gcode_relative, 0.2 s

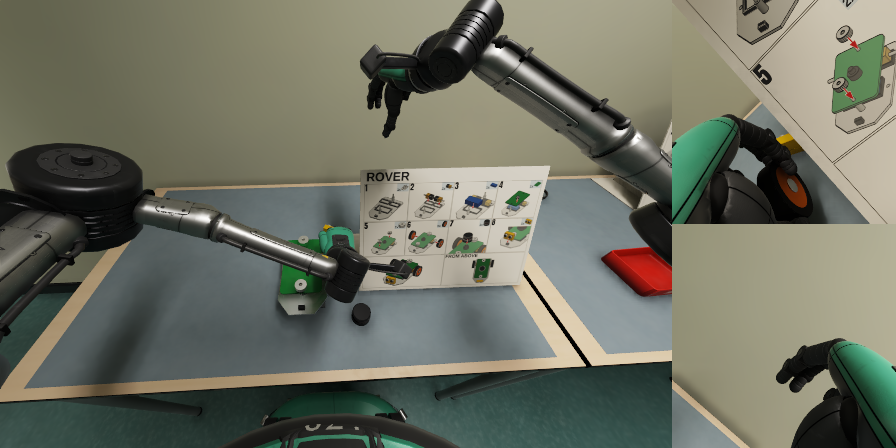R 605 -112 1146, 35 6 -93, 91 21 35, 66, tips 15 6 124, 24 87 126, 6 87 125, -10 40 66, -21 39 59. L 445 -23 871, 26 10 -96, -97 1 -26, 43, tips 15 -18 124, 24 -68 125, 6 -83 126, -10 -43 56, -22 -42 51. Base. Head -2 42. Camera 119 -3 1340, 68 -2 -73, -3 -100 0

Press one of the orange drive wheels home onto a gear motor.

T1 G91 G1 X0.0 Y0.0 Z0.0 A0.0 B0.0 C0.0 S66.3
T2 G91 G1 X0.4 Y4.9 Z-0.2 A-0.8 B0.0 C0.2 S27.5
T2 M100 (thumb) 0.5 -7.0 -3.5
T2 M100 (index) -0.4 4.1 -0.7
T2 M100 (middle) -0.5 3.7 -2.5
